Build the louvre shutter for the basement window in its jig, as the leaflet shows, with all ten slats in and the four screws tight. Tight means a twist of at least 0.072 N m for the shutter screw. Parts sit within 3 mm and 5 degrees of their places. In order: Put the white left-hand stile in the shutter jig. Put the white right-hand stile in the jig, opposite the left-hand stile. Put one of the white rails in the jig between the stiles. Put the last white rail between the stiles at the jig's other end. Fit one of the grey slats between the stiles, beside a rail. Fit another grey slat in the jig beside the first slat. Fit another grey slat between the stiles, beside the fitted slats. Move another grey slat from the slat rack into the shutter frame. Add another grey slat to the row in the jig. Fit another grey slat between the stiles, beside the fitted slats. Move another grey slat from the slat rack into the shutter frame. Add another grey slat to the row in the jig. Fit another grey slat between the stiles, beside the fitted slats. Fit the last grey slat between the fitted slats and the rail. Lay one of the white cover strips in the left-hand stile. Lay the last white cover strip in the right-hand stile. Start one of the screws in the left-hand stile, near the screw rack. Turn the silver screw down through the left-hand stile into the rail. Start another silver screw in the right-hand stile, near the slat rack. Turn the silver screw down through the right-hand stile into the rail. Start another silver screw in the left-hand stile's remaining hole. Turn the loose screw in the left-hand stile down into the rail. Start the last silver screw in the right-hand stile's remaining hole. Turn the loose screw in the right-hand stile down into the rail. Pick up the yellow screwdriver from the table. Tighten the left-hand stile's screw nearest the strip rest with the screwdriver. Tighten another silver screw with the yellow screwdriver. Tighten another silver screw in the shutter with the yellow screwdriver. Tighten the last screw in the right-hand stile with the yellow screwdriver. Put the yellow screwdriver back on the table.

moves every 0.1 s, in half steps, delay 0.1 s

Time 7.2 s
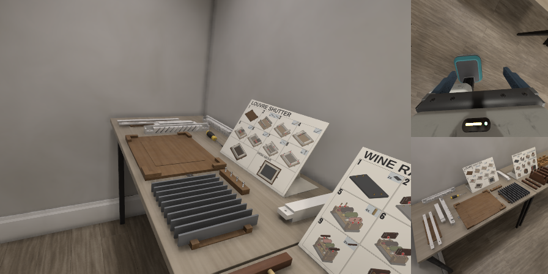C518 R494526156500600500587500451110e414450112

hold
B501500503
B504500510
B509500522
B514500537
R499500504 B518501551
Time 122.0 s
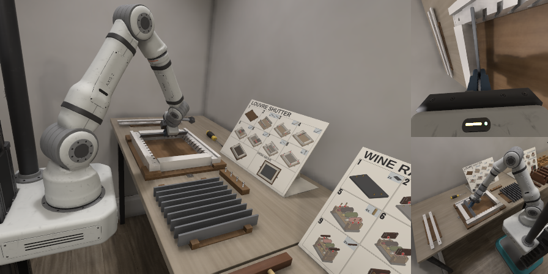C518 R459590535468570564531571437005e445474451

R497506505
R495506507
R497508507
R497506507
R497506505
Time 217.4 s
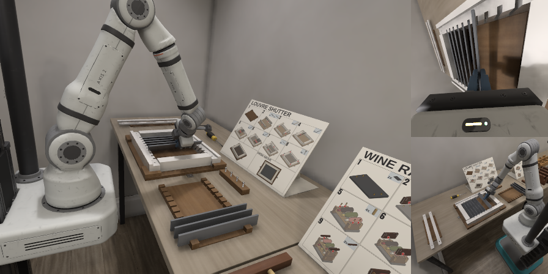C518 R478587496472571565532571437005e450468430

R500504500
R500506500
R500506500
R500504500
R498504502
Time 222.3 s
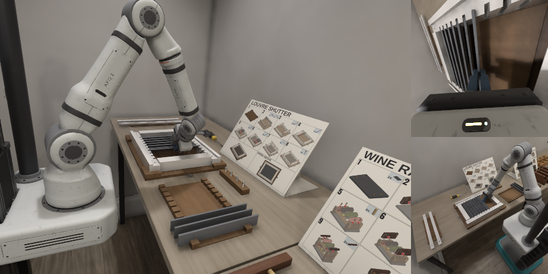C518 R476594501468571563532571437005e456473436

R497506505
R497506505
R497508507
hold
hold
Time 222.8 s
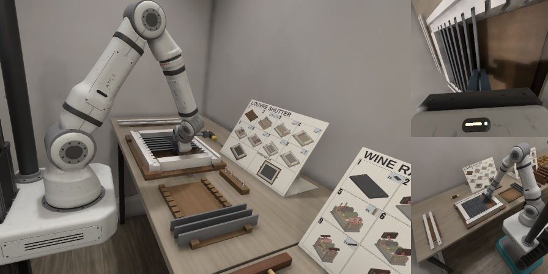C518 R475596503468571563532571437005e456473438

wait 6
R500500500500500500514
R500500500500500500511
hold
hold
hold
hold
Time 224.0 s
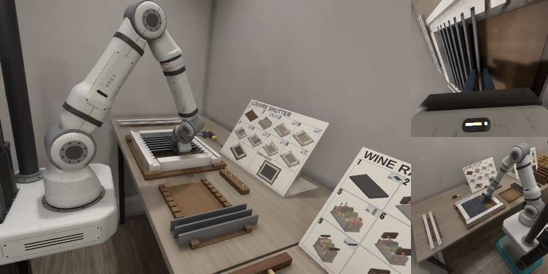C518 R475596503468571563532571437016e456474438

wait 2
R504488489
R510474478
R515452471
R517438469500500498500
R520440456495500497500
R523452439491500496500
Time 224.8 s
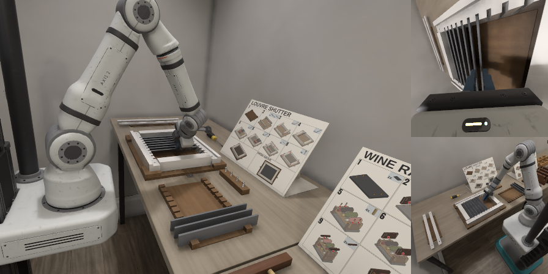C518 R478587497469571563532570437016e452469431

R531470423487500494500
R533482413482500491500
R536490408480500489500
R536492406480500489500
R536492406480500491500
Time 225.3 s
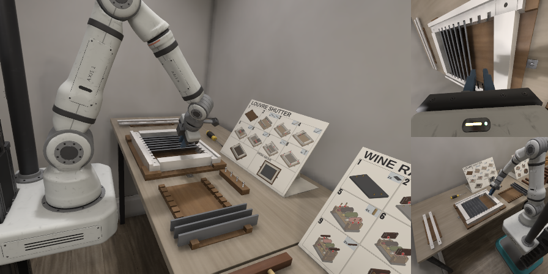C518 R485579478474580554536560429016e443464420

R536492406480500491500
R536494406480500489500
R536498404480500489500
R536500404480500489500
R536504404480500489500
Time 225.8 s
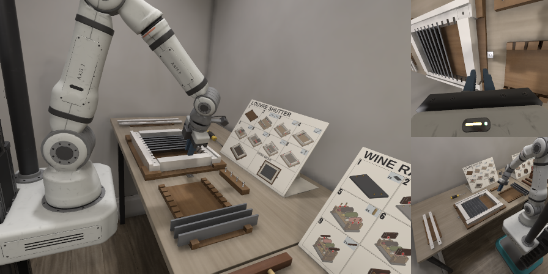C518 R494577453481590540540544420016e439462413

R536506404480500489500
R536508404480500489500
R537510404480500489500
R537512404480500489500
R537514404478500490500
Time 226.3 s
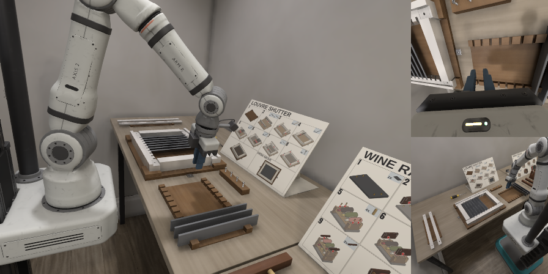C518 R503579428489596524543527414016e439462409

R536514406478500492500
R536512406480500491500
R536514406480500489500
R532524417482500491500
R524538433486500492500
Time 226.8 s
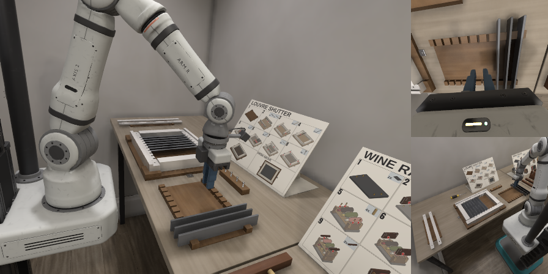C518 R511581406496600509544510411016e443463405

R517554458491500496500
R507560481
R501552496
R500538500
R500522500
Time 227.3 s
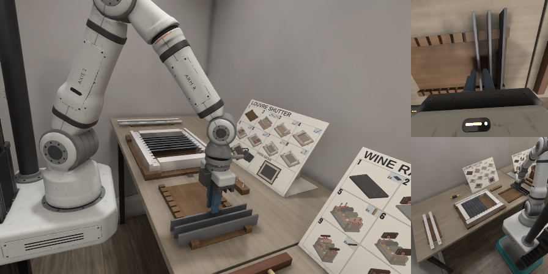C518 R515593394500600500545500410016e453467402

hold
hold
hold
R500500500500500500484
hold
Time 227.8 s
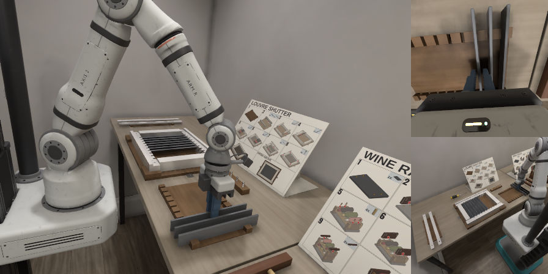C518 R515597394500600500545500411016e455467402

hold
hold
hold
hold
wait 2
R500482500
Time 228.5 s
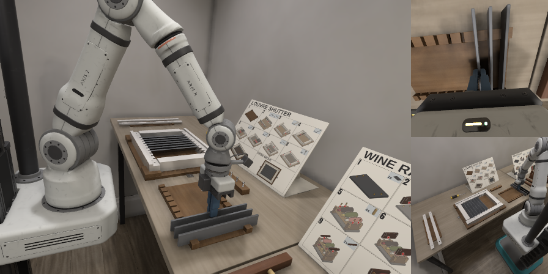C518 R515597394500600500545500411005e455468402

R498464500
R497446505
R495438515502500502500
R487444539507500503500
R477458561513500506500
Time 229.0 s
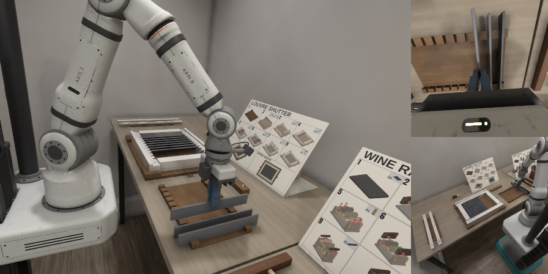C518 R515587395500600501545501410005e447464403

R470474579518500509500
R467482589522500510500
R466486594522500510500
R464486596522502510500
R464488596522502510500
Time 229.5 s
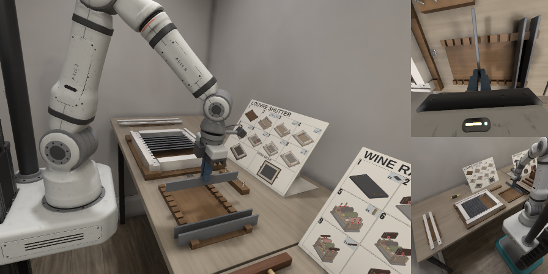C518 R508580415494599515544516412005e440462407

R464490596524500510500
R464492596524500510500
R466494595522500510500
R465498598522500510500
R464502596522500510500
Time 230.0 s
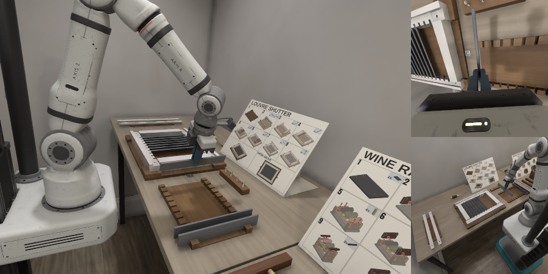C518 R499577440486593534541536416005e438462410

R464504596524502510500
R466504595524502510500
R466506594523500512500
R464508594523500512500
R464508596522502510500
